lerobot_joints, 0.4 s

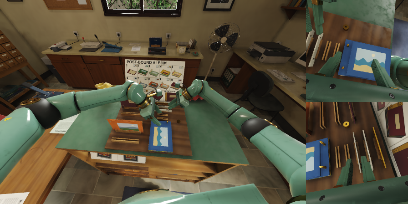R joints 50 34 -46 73 -117 84 -84, 555 -175 75, 12 63 -76, 98 -20 -1, 20. L joints 79 15 -91 85 -101 65 -56, 440 -80 123, -12 -55 -83, -98 20 1, 69. Torso joints 406. Base. Head -7 46. Camera 124 -10 570, 69 -8 -72, -12 -99 0
{"right_j1.pos": 50.4, "right_j2.pos": 34.3, "right_j3.pos": -45.8, "right_j4.pos": 72.5, "right_j5.pos": -117.5, "right_j6.pos": 83.7, "right_j7.pos": -84.4, "right_grip.pos": 18, "left_j1.pos": 79.4, "left_j2.pos": 15.2, "left_j3.pos": -91.1, "left_j4.pos": 85.2, "left_j5.pos": -100.6, "left_j6.pos": 65.3, "left_j7.pos": -55.9, "left_grip.pos": 63, "t1.pos": 406.5, "forward.pos": 0.0, "left.pos": 0.0, "turn_left.pos": 0.0, "pan.pos": -6.9, "tilt.pos": 45.7}

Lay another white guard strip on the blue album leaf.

{"right_j1.pos": 49.9, "right_j2.pos": 33.9, "right_j3.pos": -45.9, "right_j4.pos": 71.5, "right_j5.pos": -117.3, "right_j6.pos": 83.1, "right_j7.pos": -85.2, "right_grip.pos": 18, "left_j1.pos": 79.4, "left_j2.pos": 15.2, "left_j3.pos": -91.1, "left_j4.pos": 85.1, "left_j5.pos": -100.6, "left_j6.pos": 65.3, "left_j7.pos": -55.9, "left_grip.pos": 63, "t1.pos": 406.5, "forward.pos": 0.0, "left.pos": -0.1, "turn_left.pos": 0.0, "pan.pos": -7.0, "tilt.pos": 45.8}
